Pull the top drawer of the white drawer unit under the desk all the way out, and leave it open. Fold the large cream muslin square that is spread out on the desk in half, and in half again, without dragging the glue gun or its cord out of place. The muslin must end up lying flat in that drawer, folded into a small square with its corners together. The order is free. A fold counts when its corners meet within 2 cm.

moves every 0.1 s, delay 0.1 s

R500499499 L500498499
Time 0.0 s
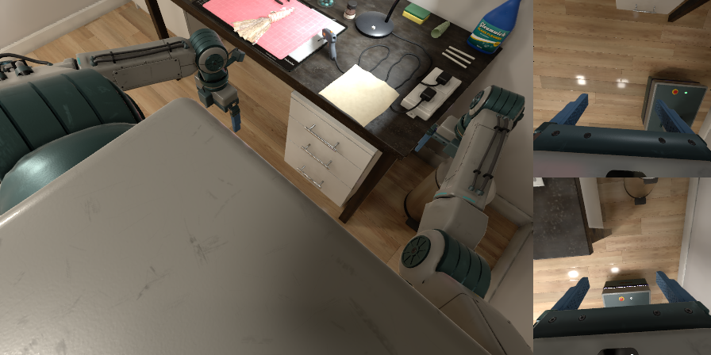C563 R617668348500600500571500429110e570616270 L472663381500600500571500429110e393595339 E545563

E490493
E465475
R500498498 E436455
E417441
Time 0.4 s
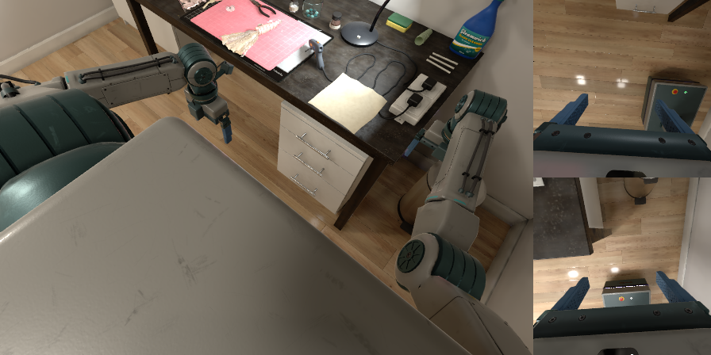C560 R608669356500600500576500435110e568617274 L461663378500600500576500435110e385596329 E540560

E419442
E442459
hold
hold
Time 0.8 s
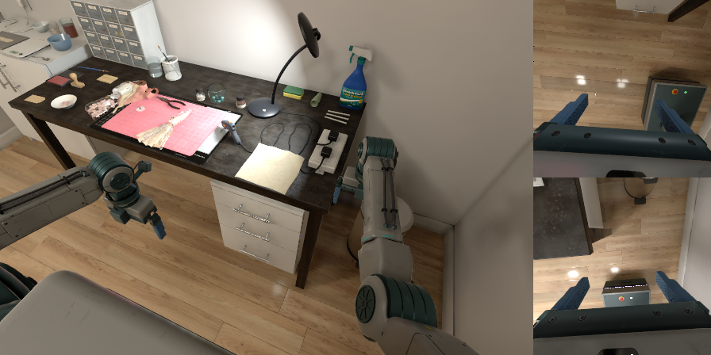C548 R569672378500600500592500460110e553620288 L421667357500600500592500460110e363599288 E524548

L500499498
hold
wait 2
R507500498 L504500501502502501500
R514502496500501499500 L507503504503505503493
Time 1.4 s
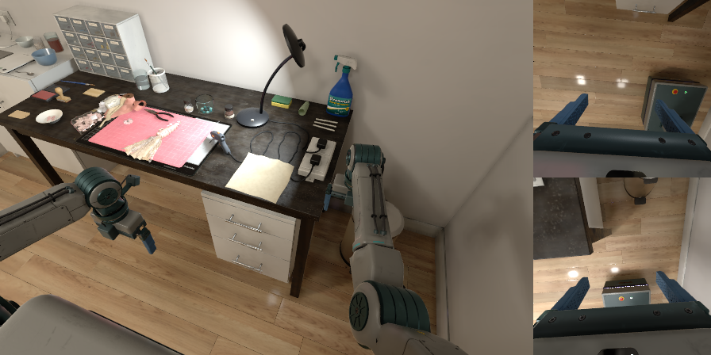C546 R562673380500600500593500464110e551621290 L416667352500600500593500464110e361600282 E521546

R525504494499503497500 L514507509505508505500
R534505492499504496500 L519509512507511506487
R544506490498504496500 L523512515509513508500
R551507488498505495500 L526513517510515509491
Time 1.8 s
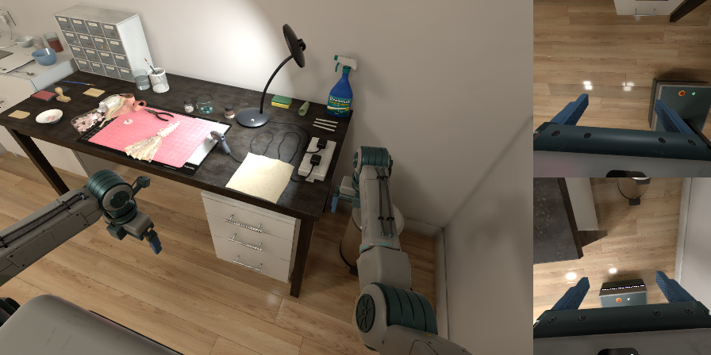C546 R570675379503600499592497461110e555622290 L420670355496600505590506456100e369613280 E521546

R555507486498505495500 L527514519510515509500
R555507485498505494500 L528515519511516509494
R550505485498505495500 L527515519511516510500
R542503487498504495500 L528515519511517510494
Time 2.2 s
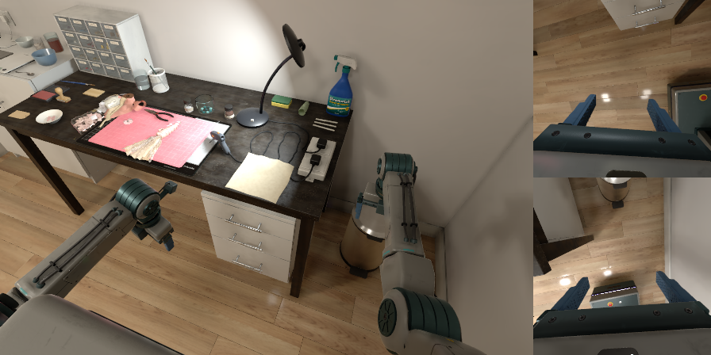C546 R588678375509600496589490456110e564624288 L429675362488597519578521442085e387633276 E521546

R532501489499503496500 L528514519511516510500
R524500492499502497500 L528514520511516509493
R514500495 L528514520511516509500
R506499497500501499500 L528514520511517510494
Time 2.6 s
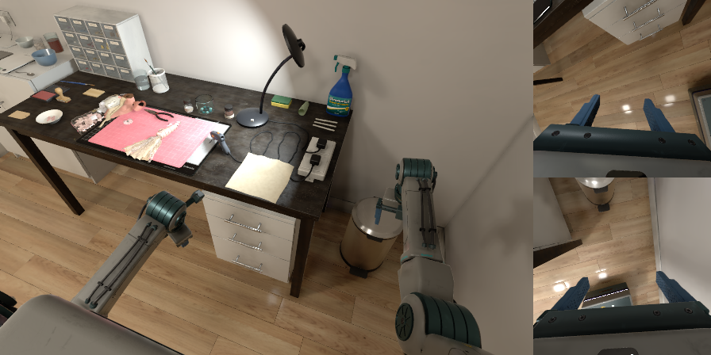C546 R601679371514599493587485452110e570625286 L438681370482592535562538431072e407646272 E521546

L529514519511517510500
L529514519511517510494
L529514519511516509500
L529514519512517509494
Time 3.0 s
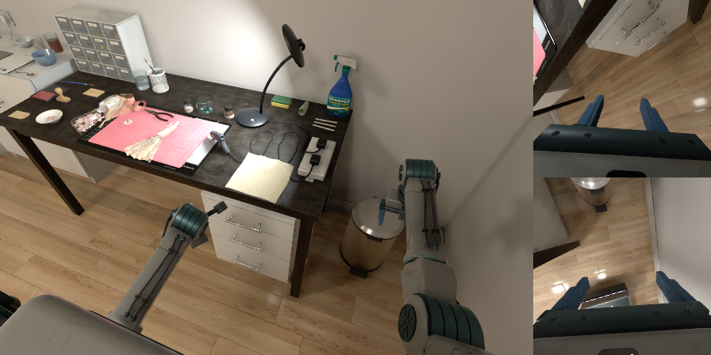C546 R602679370514599493586484452110e571625286 L447686376480585548544552427060e423652267 E521546

L530514519512517509500
L530514519511517509494
L530513519511516509500
L530513519511516509493
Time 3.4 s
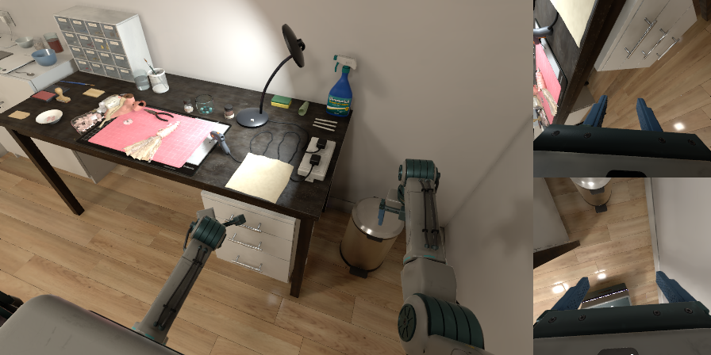C546 R602679370514599493586484452110e570625286 L459692384483574564520567428048e435655265 E521546

L530514518511517509500
L529513518511517509494
L528512517510516508500
L525511515509514507500
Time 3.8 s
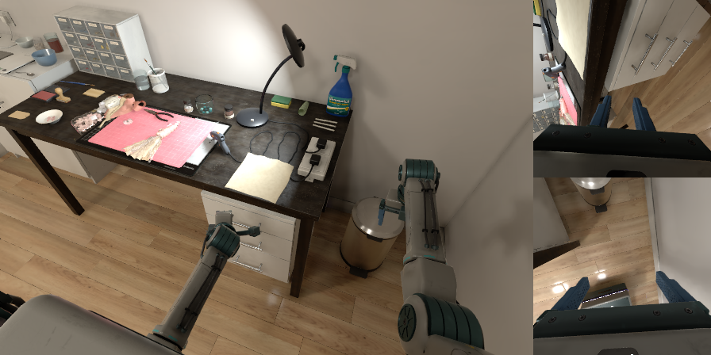C546 R602679370514599493586484452110e570625286 L468697391488565575500576434035e444655265 E521546

L520509511507511505500
L514506507505508504500
L508502503503505502500
hold
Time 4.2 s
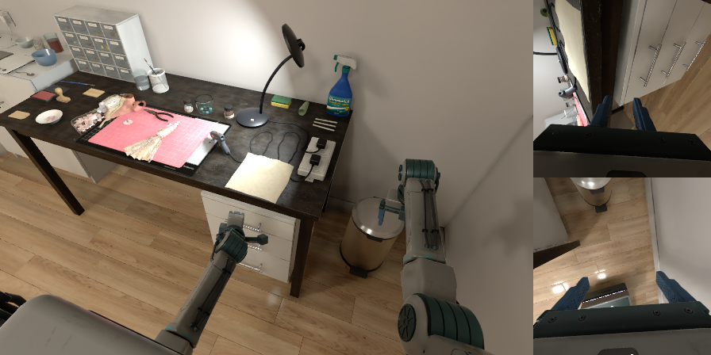C546 R602679370514599493586484452110e570625286 L477701396496556583482581445035e448655267 E521546

L501499500
hold
hold
hold
hold
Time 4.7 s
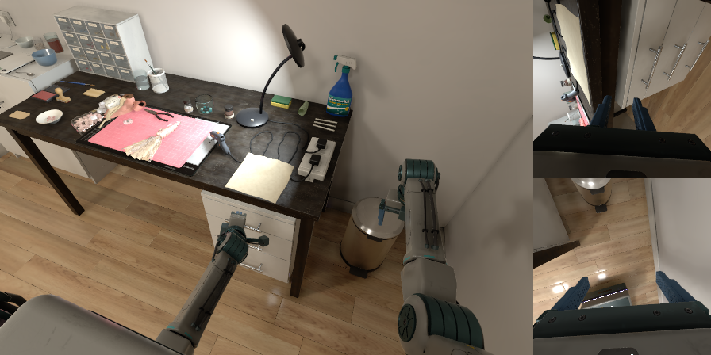C546 R602679370514599493586484452110e570625286 L478702397497555584481582446035e448655267 E521546

R500498498 L500498498
R500497498 L499497498
hold
hold
hold
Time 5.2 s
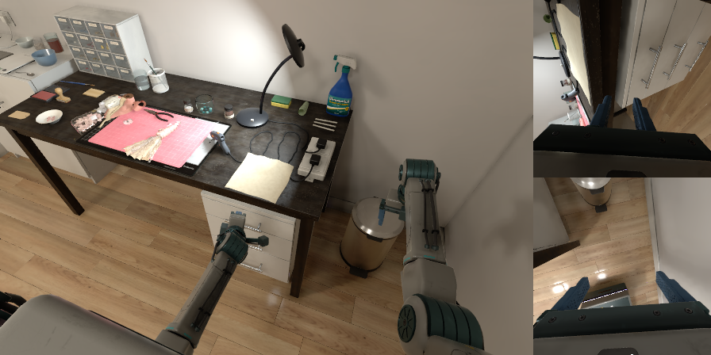C546 R602679370514599493586484452110e570625286 L478701396497555584481582446035e448655267 E521546

hold
R500502499e502502502 L500502500e502503502
R500507499e502507502 L500507499e502509502
R500515499e502515501 L500515499e502517502
R500522499e502521501 L500522499e502522501
R500528499e502523501 L500528500e502525502
